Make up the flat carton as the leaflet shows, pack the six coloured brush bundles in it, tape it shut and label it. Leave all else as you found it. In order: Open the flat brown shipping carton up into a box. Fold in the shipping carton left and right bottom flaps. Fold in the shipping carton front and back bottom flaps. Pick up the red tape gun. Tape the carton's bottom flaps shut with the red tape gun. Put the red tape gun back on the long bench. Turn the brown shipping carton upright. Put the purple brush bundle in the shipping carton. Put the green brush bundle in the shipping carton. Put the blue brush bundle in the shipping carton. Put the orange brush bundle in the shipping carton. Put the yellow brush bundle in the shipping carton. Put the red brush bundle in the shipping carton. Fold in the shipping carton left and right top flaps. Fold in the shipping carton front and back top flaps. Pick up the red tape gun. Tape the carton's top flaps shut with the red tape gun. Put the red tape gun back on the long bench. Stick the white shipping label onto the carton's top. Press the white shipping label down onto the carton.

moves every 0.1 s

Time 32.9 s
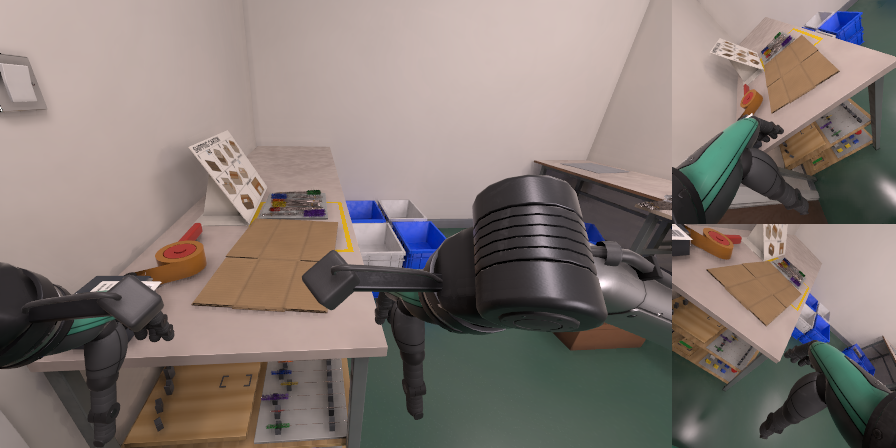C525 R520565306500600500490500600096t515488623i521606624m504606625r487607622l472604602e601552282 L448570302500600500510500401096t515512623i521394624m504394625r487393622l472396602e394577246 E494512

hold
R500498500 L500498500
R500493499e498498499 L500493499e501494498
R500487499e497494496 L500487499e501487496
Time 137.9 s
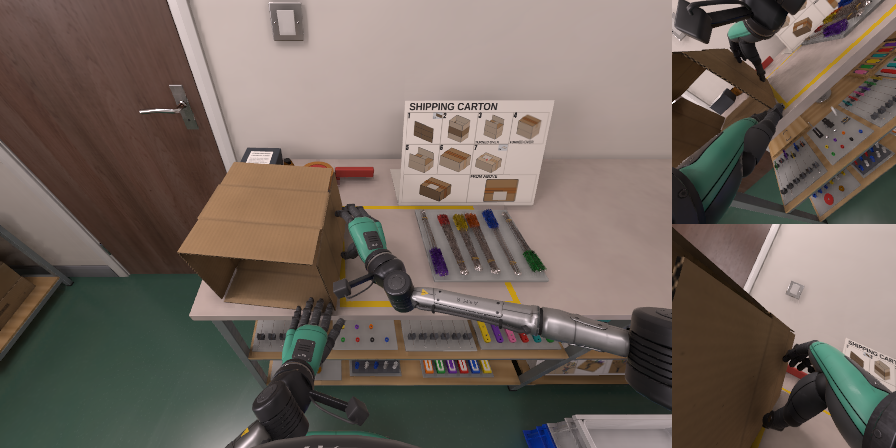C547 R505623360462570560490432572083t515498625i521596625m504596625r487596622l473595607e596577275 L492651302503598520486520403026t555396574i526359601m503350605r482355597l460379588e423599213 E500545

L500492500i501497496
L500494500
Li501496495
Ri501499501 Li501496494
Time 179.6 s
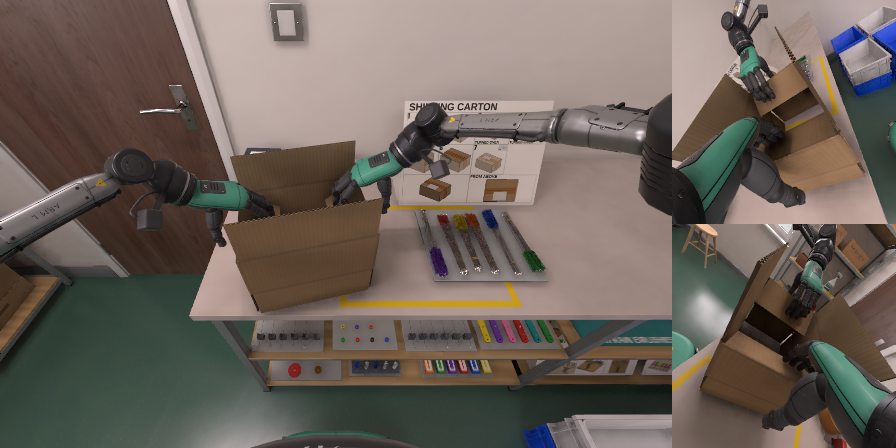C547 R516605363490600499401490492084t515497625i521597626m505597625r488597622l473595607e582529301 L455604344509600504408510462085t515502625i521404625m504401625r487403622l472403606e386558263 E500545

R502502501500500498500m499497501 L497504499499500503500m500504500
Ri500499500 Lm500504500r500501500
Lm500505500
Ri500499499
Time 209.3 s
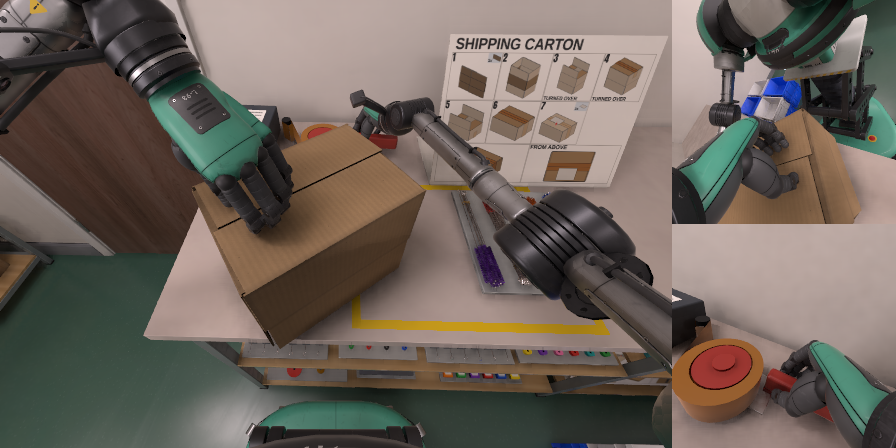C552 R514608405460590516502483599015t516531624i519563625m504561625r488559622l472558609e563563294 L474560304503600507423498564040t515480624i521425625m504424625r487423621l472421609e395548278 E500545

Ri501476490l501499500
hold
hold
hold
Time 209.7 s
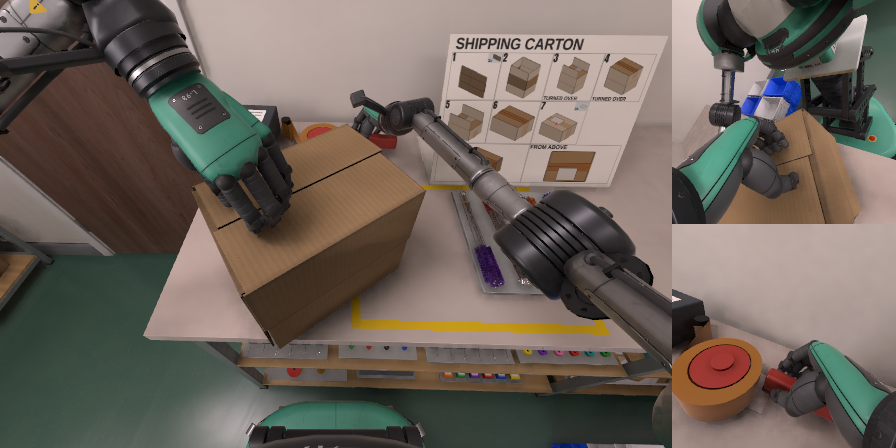C552 R514608405460590516502483599015t518531624i524562626m504560625r488559622l473558609e563563294 L474560304503600507423498564040t515480624i521425625m504424625r487423621l472421609e395548277 E500545

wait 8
Rt501541479m500490496l501499500
hold
hold
R501490500500500495500
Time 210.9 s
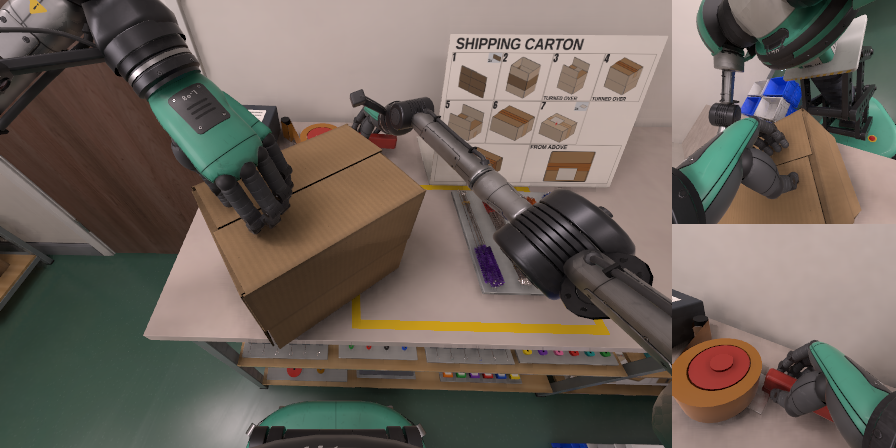C552 R514608405460590516502483599015t518531624i525562626m504560625r488559622l474558609e563563294 L474560304503600507423498564040t515480624i521425625m504424625r487423621l472421609e395548277 E500545

R503480499500500489500
R505474499500500486500
R505475499500500486500
R504476499500497487500
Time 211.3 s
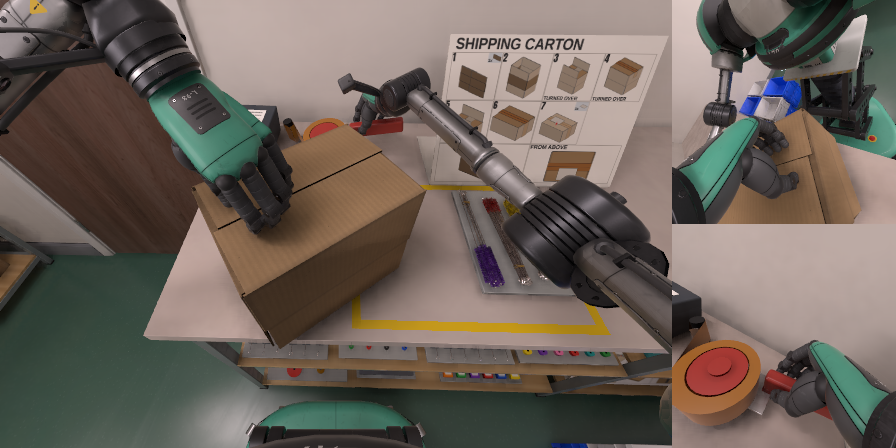C552 R517598405479596517498482598015t517530625i525561625m504560625r488559622l474558609e564559295 L474560304503600507423498564040t515479624i521425625m504424625r487423621l472421609e395548277 E500545

R504477499501495488500
R504478500501494488500
R503478501501494488500
R503480500500493488500
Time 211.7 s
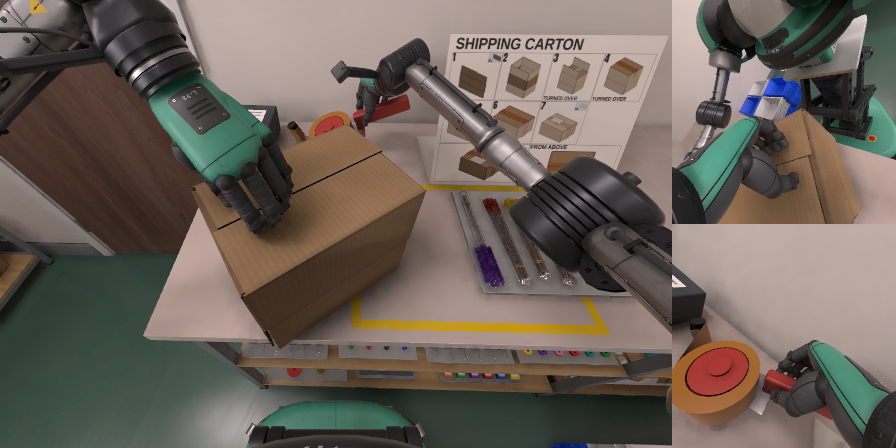C552 R519590405495598518487482597015t517530625i525561625m504560625r488559622l474558609e565554297 L474560304503600507423498564040t515479624i521425625m504424625r487423621l472421609e395548277 E500545

R503481499500493488500
R504481499501494488500
R504481499501494489500
R504482499501493489500
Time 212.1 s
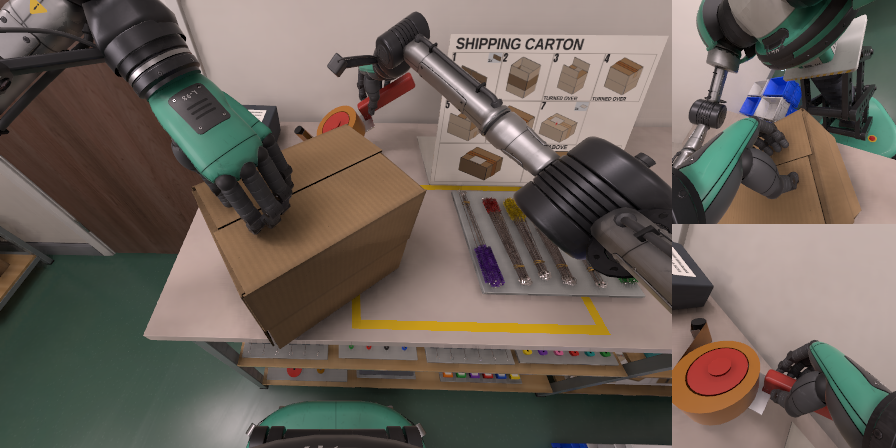C552 R521582404510598519475484595015t517530625i525561625m504560625r488559622l474558609e565550299 L474560304503600507423498564040t515479624i521425625m504424625r487423621l472421609e395548277 E500545

R504484499501492490500
R504484498502490491500e510492501
R504485498503489493500t501542478i495477489
R505486497503489493500
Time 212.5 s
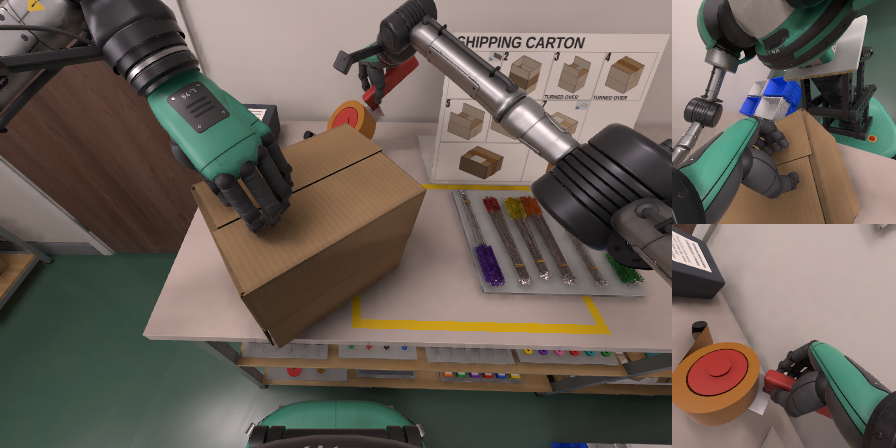C552 R523576404520595526459484590015t517530624i524561625m504560624r488558622l474558609e568547299 L474560303503600507423498564040t515479624i521425625m504424625r487423621l472421609e395548277 E500545

R505485495504489494500
R504485494504489494500
R504486495503489493500
R504487495503489493500
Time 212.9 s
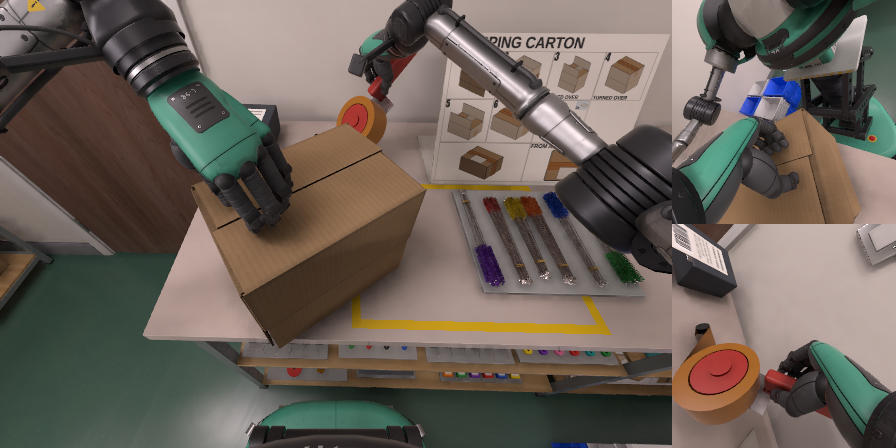C552 R525570402525590535444484581015t517530624i523561625m504560624r488558622l474558609e574546298 L474560303503600507423498564040t515480624i521425625m504424625r487423621l472421609e395548277 E500545

R504488494503489493500
R504489494503489494500
R503488494503489493500
R503489494503489493500
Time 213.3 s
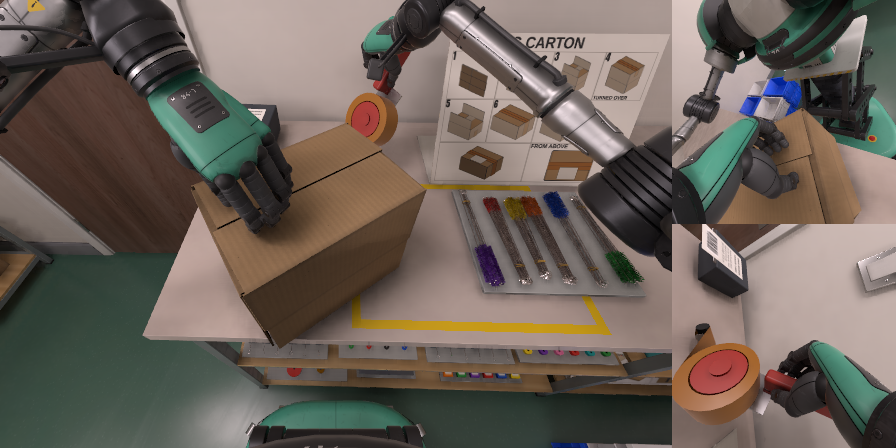C552 R527566400528585544430487570015t517530624i523561625m504560624r488558622l474558609e579546297 L474560303503600507423498564040t515479624i521425625m504424625r487423621l472421609e395548277 E500545

R502490494503490494500
R501494496501493496500
R500497498
R500499499
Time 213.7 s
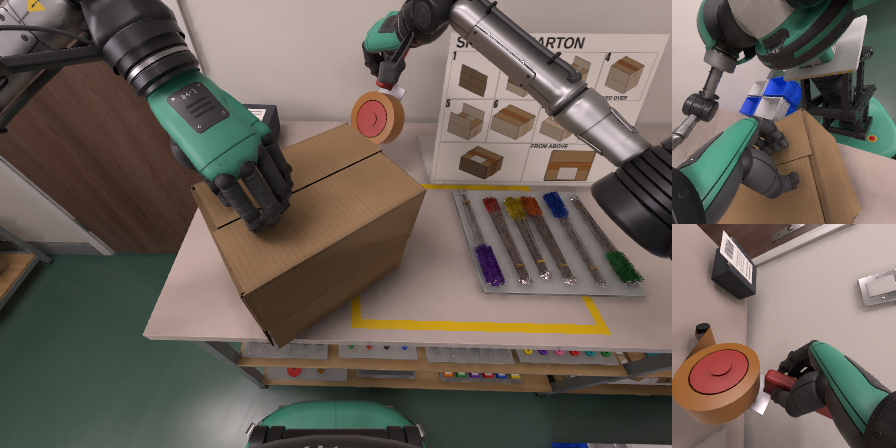C552 R528564399529583548424489564015t517530624i523561625m504560624r488558622l474558609e581545296 L474560303503600507423498564040t515480624i521425625m504424625r487423621l472421609e395548277 E500545

hold
hold
R500496500e499497499 Le499499497
R500492500i497476489l499499500
R500488500e496495498 L500503500e499495494
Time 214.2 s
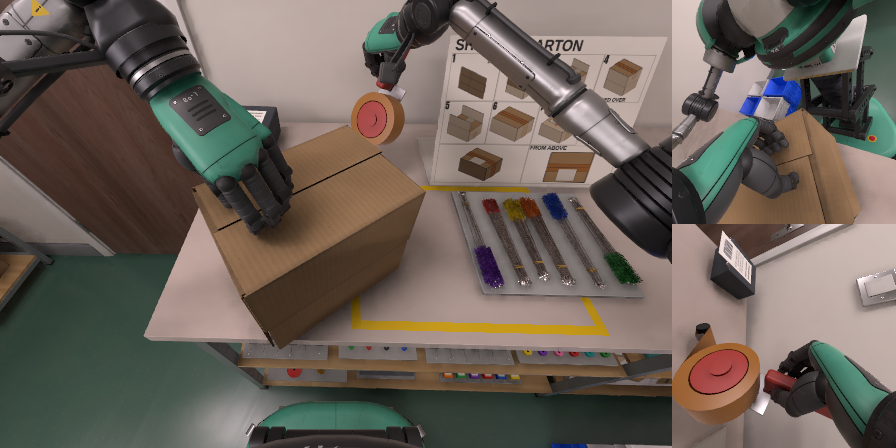C552 R528564399529583548424489564015t517530624i522561625m504560624r488558622l474558609e581545296 L474560304503600507423498564040t515479624i521425625m504424625r487423621l472421609e395548277 E500545

R500488499500500500500e494495497 Le498493493
R500484500t501541479i501477491m501490496l499499500e494490496 Le498490491
R499484499e493488496 Le499489491
R499481499e493485496 L499504501e499488490
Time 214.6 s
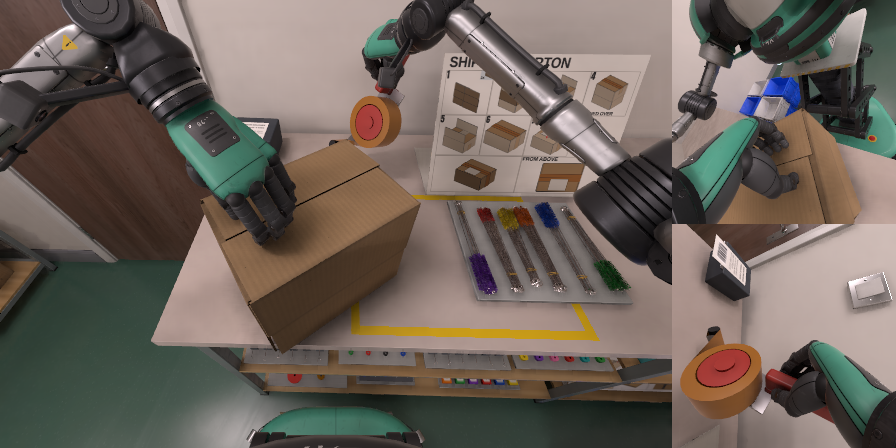C551 R528564402529583548424489564015t517531624i520562626m504560624r488557621l473556609e578548297 L474567306503600507423498564040t515480624i521426625m504424625r487423621l472421609e395550277 E500545

R500479499t500541479i500476489l500501500e493482496 Le499487490
R500478499e493481496 Le499486490
R500477500e493480496 Le499485490
R499478500i504478491r500497499e493480496 Le500485491
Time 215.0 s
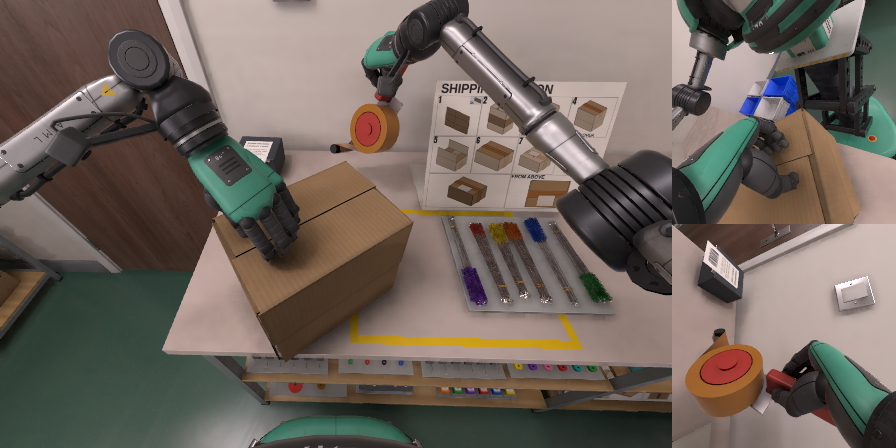C549 R528565405529583548424489564015t516531624i516562625m504560624r488556621l473557609e576549299 L474576309503600507423498564040t515479624i521425625m504424625r487423621l472421609e394554276 E500545

R499478500e494480496 Le500486491
R500478500e494480497 L500503500e500486492
R500479500t500540479i503476490l500499500e494481497 Le500486492
R499481500e494482497 Le500486492
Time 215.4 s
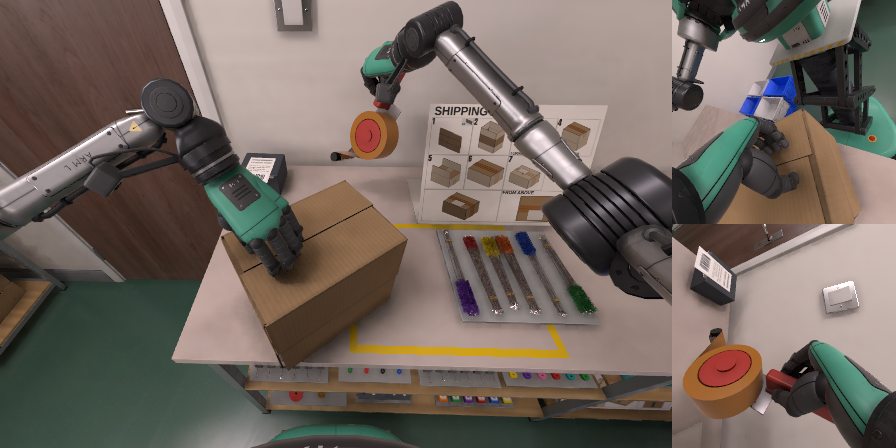C548 R528565407529583548424489564015t516531624i519562625m504560624r488557621l473557609e573550300 L474585312503600507423498564040t515480624i521426625m504424625r487423621l472421609e395556276 E500545

R499482500e495482497 Le501486493
R500484499e495483497 Le501486493
R500486499m501491496e496486497 Le501488494
R500489500e496490498 L499503501e501492496
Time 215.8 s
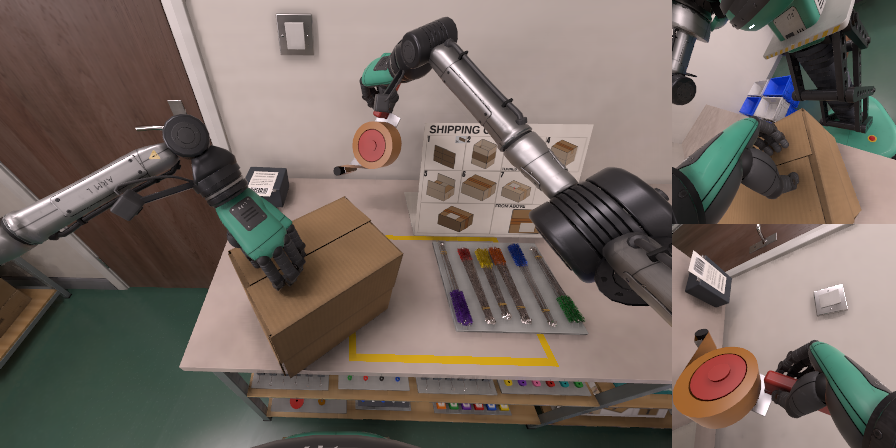C546 R528567409529583548424489564015t515529624i525560625m505560625r488559622l473558609e571552301 L474594314503600507423498564040t515480624i521425625m504424625r487423621l472421609e395559276 E500545

R499494500
R499496500e497499499 Le500498498
Rt501542479m499492497
hold
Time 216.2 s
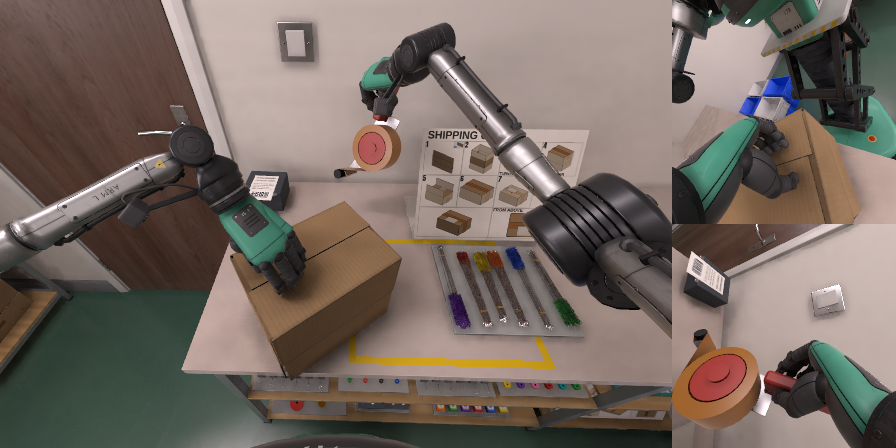C546 R528568410529583548424489564015t515529624i525560625m505560625r488559622l473558609e569553301 L474596314503600507423498564040t515479624i521425625m504424625r487423621l472421609e395560275 E500545

L500502500
R500498500i495477489m500491496l500498499
hold
L501502501
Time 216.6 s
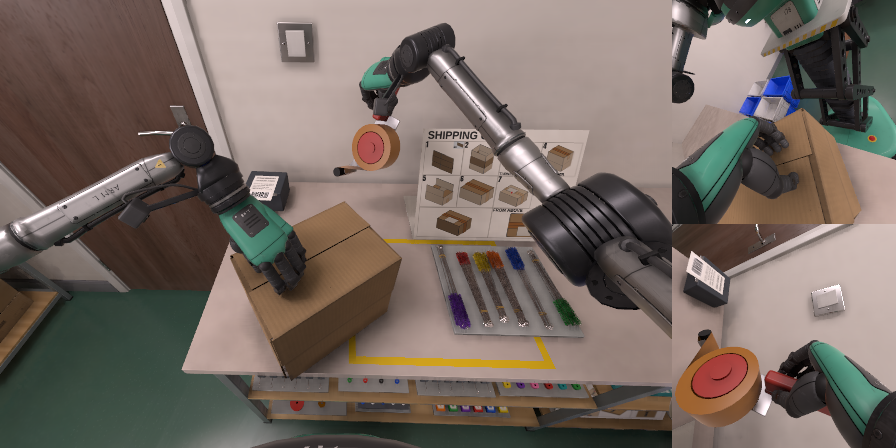C546 R528568410529583548424489564015t515530624i520561625m504560625r488558622l473557609e569553301 L474596314503600507423498564040t515480624i521425625m504424625r487423621l472421609e395560275 E500545

Rt502542479i500478490l501499500 L503502503 B498502502
L506502505500501500500 B496504503
L508502508 B494505505
L510502509500501499500 B492507507
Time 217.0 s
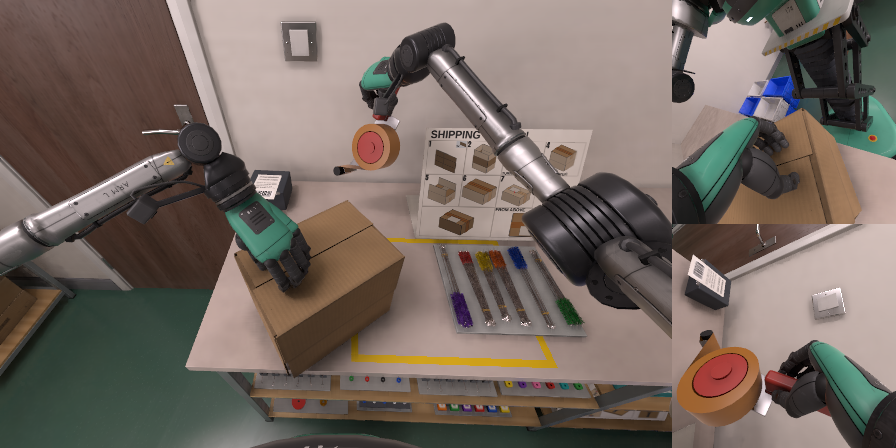C546 R528568410529583548424489564015t515530624i521561625m504560625r488558622l474557609e569553301 L476596316503600506424498565040t516480624i521425625m504424625r487423621l472421609e397560278 E500545

L514502511500501499500 B490509508
L515502512501502500500 B490510509
L516502513501502500500 B489510510
L516502514500502500500 B489510510
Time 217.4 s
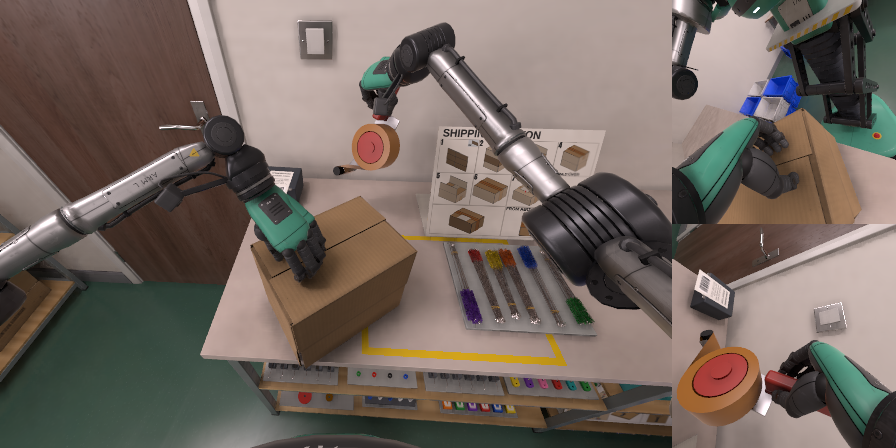C546 R528568410529583548424489564015t515530624i521561625m504560625r488558622l474557609e569553301 L482596321503600507426498567040t516480624i521425625m504424625r487423621l472421609e404561283 E500545

L516502513500502500500 B489510509
L515502512 B490509509
L513502511501501500500 B490508508
L511502509 B492507506
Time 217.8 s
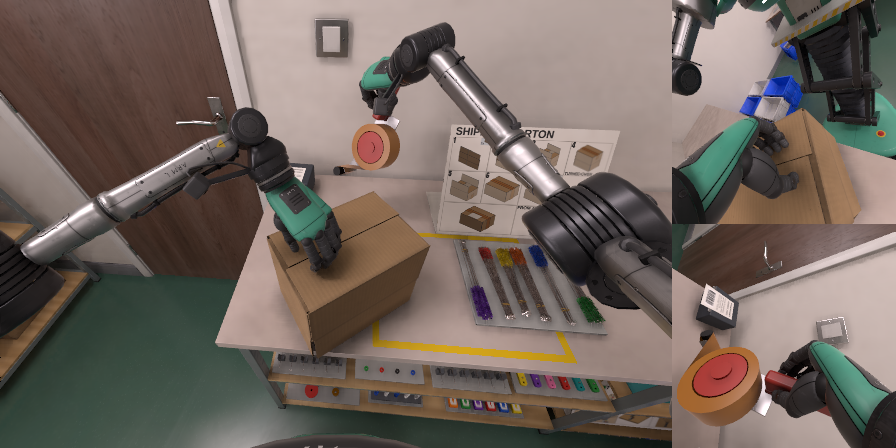C546 R528568410529583548424489564015t515530624i521561625m504560625r488558622l474557609e569553301 L488596326503600506427498568040t515479624i520424625m504424625r487423621l472421609e411561288 E500545

Rt503542479l499499500 L508502506500501500500 B494505505
L504503504 B497503503
L502503502500501500500
hold
